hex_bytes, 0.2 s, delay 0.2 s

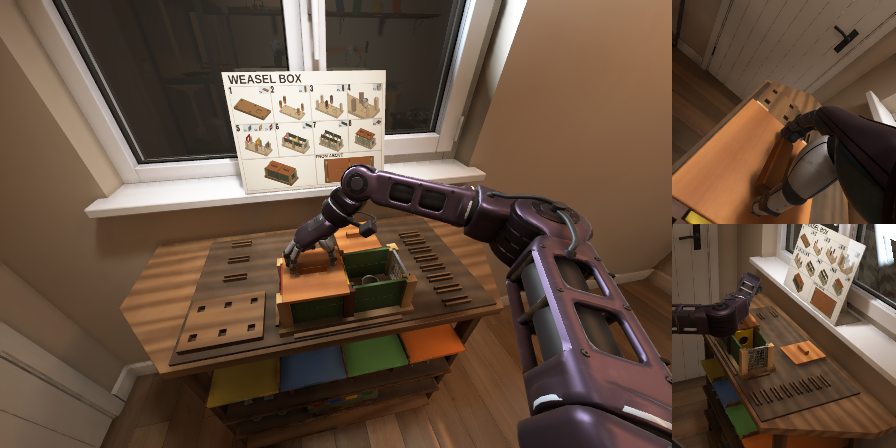R -49 360 347, -1 100 -1, -98 -1 -18, 73, tips 13 -4 104, 20 82 106, 5 82 106, -9 34 52, -19 34 46. Base. Head -12 36. Camera 509, 0 59 81, 100 0 0

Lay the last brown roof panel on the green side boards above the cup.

68770B82181980FA396988018178038007E48038007DE801800800800800800800800800800800800
